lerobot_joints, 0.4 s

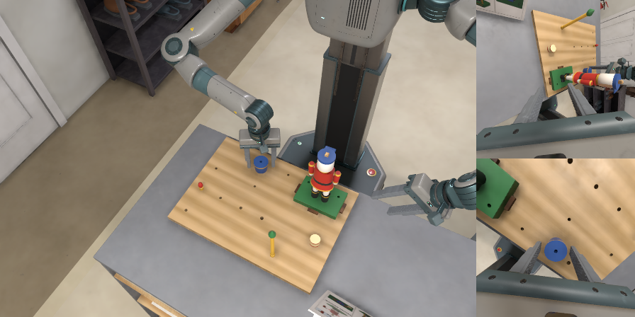R joints 64 30 -93 110 62 -83 52, 493 -99 892, 0 0 -100, 50 -86 0, 72. L joints 62 69 -75 101 116 -63 19, 539 323 1044, 0 -64 -77, 1 -77 64, 61. Torso joints 867. Base. Camera 1194 330 2101, -46 -34 -82, -51 86 -7
{"right_j1.pos": 63.6, "right_j2.pos": 30.1, "right_j3.pos": -93.2, "right_j4.pos": 110.1, "right_j5.pos": 62.5, "right_j6.pos": -82.9, "right_j7.pos": 52.2, "right_grip.pos": 56, "left_j1.pos": 61.7, "left_j2.pos": 69.4, "left_j3.pos": -74.5, "left_j4.pos": 100.6, "left_j5.pos": 116.2, "left_j6.pos": -63.3, "left_j7.pos": 19.0, "left_grip.pos": 47, "t1.pos": 867.1, "forward.pos": 0.0, "left.pos": 0.0, "turn_left.pos": 0.0}

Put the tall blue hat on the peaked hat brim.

{"right_j1.pos": 63.6, "right_j2.pos": 29.9, "right_j3.pos": -93.1, "right_j4.pos": 109.9, "right_j5.pos": 62.7, "right_j6.pos": -83.1, "right_j7.pos": 52.4, "right_grip.pos": 31, "left_j1.pos": 61.7, "left_j2.pos": 69.4, "left_j3.pos": -74.5, "left_j4.pos": 100.6, "left_j5.pos": 116.2, "left_j6.pos": -63.3, "left_j7.pos": 19.0, "left_grip.pos": 47, "t1.pos": 867.1, "forward.pos": -0.1, "left.pos": -0.1, "turn_left.pos": 0.0}
